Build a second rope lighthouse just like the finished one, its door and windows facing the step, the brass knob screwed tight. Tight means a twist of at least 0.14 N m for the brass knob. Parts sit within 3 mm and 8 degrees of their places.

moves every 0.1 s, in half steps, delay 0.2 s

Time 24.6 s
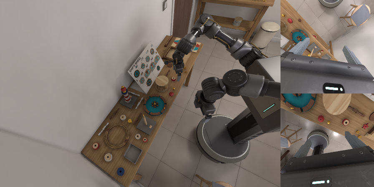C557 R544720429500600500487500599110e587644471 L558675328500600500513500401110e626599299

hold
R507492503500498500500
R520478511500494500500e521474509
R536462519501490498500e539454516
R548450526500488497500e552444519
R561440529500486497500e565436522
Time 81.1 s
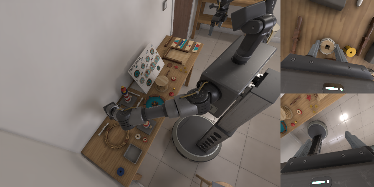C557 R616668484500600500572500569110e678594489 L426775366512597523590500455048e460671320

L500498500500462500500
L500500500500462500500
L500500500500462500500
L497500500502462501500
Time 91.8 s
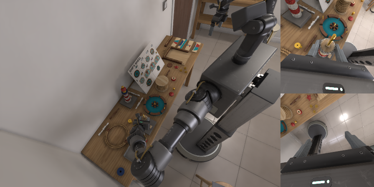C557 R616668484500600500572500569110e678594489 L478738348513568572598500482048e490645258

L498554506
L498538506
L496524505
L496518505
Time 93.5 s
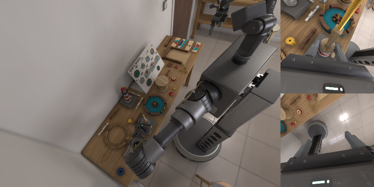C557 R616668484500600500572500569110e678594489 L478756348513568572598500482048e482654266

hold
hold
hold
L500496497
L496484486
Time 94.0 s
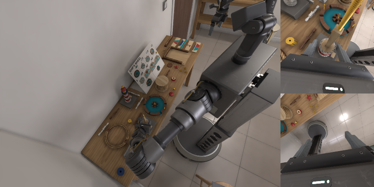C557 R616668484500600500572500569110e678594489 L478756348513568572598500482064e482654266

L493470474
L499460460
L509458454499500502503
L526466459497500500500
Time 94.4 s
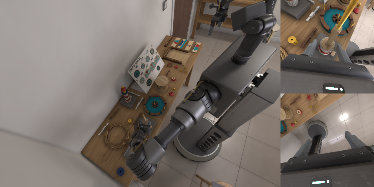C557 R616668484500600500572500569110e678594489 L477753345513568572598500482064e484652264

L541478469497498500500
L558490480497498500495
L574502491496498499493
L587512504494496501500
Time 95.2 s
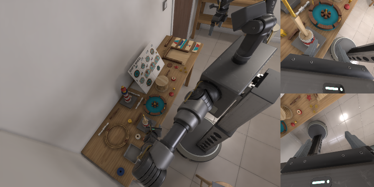C557 R616668484500600500572500569110e678594489 L498748338510572569599500486060e491643258

L528528574494496501500
L513526588496496499503
L504518596497496500500
L505506605499498502497e454564579
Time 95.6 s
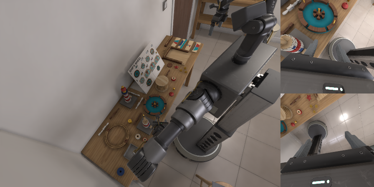C557 R616668484500600500572500569110e678594489 L508754349507575566599500489060e483655265

L514494607
L523482611500502500500
L533474609498504499500
L540464610500506500500
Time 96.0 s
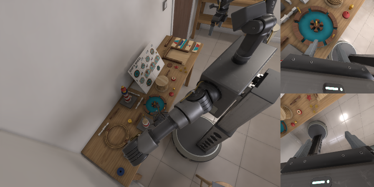C557 R616668484500600500572500569110e678594489 L510755370506575565600500491059e473669281

L542458607500506500500e456514637
L543454599500508500500
L544450598500508500500
L547450595500508500500
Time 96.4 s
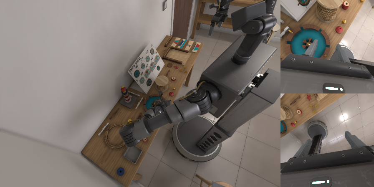C557 R616668484500600500572500569110e678594489 L517749393509575565599499487059e464676304

L548450596500508500500e492438684
L547458595e512428685
L548466596500502500500e530424679
L549476602503496500500e547434667
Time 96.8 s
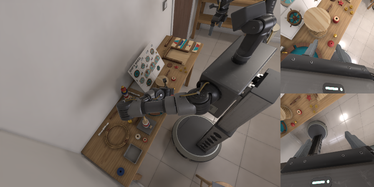C557 R616668484500600500572500569110e678594489 L526739413513575565598500481059e459668339

L548488603503492500500
L545508601503486500500
L538528596501480498500
L535548587503472500500
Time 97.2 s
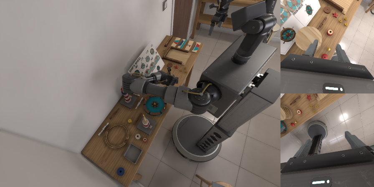C557 R616668484500600500572500569110e678593489 L536734434512574566599500483059e468655374

L529562578503468500500
L522576565502464501500e589564578
L516586554502462501500e587576561
L511584540503464500500
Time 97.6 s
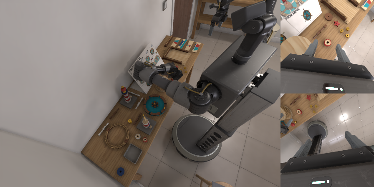C557 R616668484500600500572500569110e678593489 L543742453500573568600500500059e484660396

L507576529503470500500
L505558519502478501500
L502540510500484500500
L500520503500492500500
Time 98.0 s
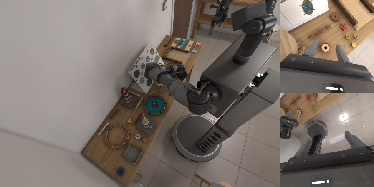C557 R616668484500600500572500569110e678594489 L546759463484572567597499524059e499675405

hold
hold
hold
hold
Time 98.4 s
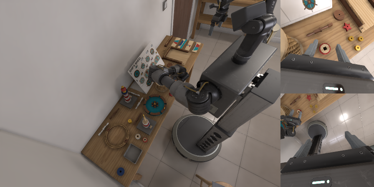C557 R616668484500600500572500569110e678594489 L546764464479572566595500531059e503681405

L498516499
L497534497
L497542497
L496542499
L497534500
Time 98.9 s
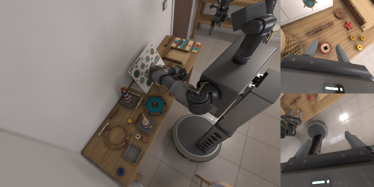C557 R616668484500600500572500569110e678594489 L546767464479572566595500531059e503682405

L499524502
L500512500
hold
hold
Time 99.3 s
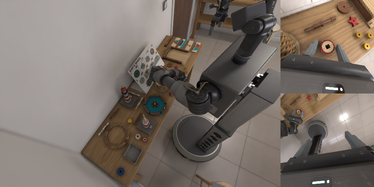C557 R616668484500600500572500569110e678594489 L545774464479572566595500531059e506684406

L500500500500498500474
hold
L500500500500500500500
hold
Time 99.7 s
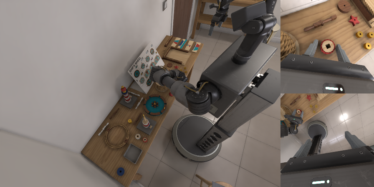C557 R616668484500600500572500569110e678594489 L545775464478572566595500531059e506684406

hold
hold
L500496500
L500482500
L503464500
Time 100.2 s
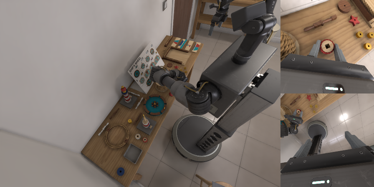C557 R616668484500600500572500569110e678594489 L545775464478572566595500531044e506684406

L510448500500502500500
L517438501500504500500
L517440501500504500500
L516446500500504500500
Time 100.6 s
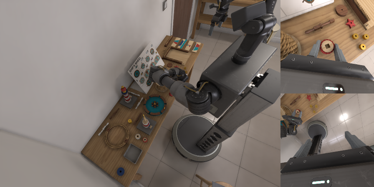C557 R616668484500600500572500569110e678594489 L546769464479572566595500531044e504683405

L503450500
L490450500500498500500
L481458498500494500500
L480468496500494503500
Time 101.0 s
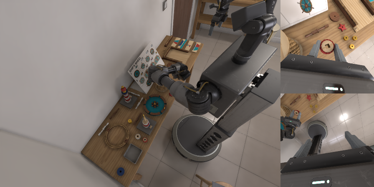C557 R616668484500600500572500569110e678594489 L549757464481572567596499528044e502681405

L488482498500496503500
hold
hold
hold
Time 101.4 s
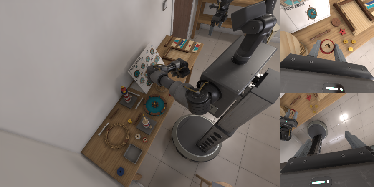C557 R616668484500600500572500569110e678594489 L546750463479572566595500531044e501680404

L498500499
hold
hold
R500490500e500490500 L500490500e497496495
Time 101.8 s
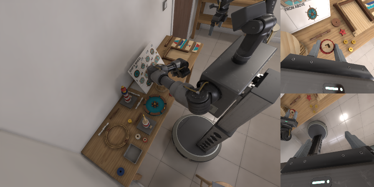C557 R616668484500600500572500569110e678594489 L545750464478572566595500531044e501680405

R500474500e500474500 L500474500e497480495
R500456500e500458500 L500458500e498462499
R500448497e501452498 L500448500e500452500
R500450497e501452498 L501448498e500452500
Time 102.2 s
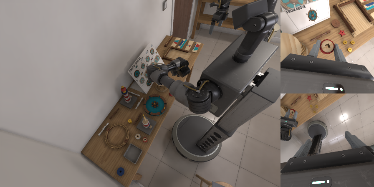C557 R616665484500600500572500569110e678591489 L545748464478572566595500531044e501679404

R501460498e499458502 L501458498e500456500
R500476500e499472502 L500476500e498470499
hold
hold
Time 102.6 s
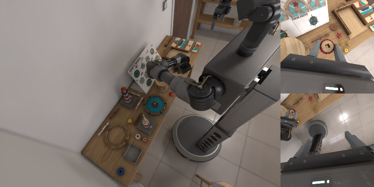C557 R616655484500600500572500569110e678582489 L545737463478572566595500531044e501669404

hold
R500498500
hold
B500500501
B500500510
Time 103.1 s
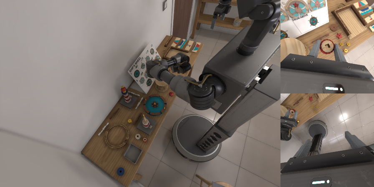C557 R616654484500600500572500569110e678580489 L545737464478572566595500531044e501667404

B500500526
R496500499 L497500497 B500500543
B500500556
R493498497 B500500563
